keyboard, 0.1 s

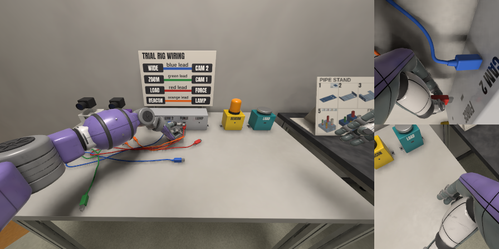R 347 149 213, -66 75 5, 62 50 60, 96, tips 15 -12 123, 21 106 124, 4 106 125, -13 107 122. L -21 341 531, 79 6 61, -2 -99 12, 0, tips 13 -37 124, 16 -57 127, 7 -44 64, -10 -42 57. Base. Camera 391, 0 52 85, 100 0 0

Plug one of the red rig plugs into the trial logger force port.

-
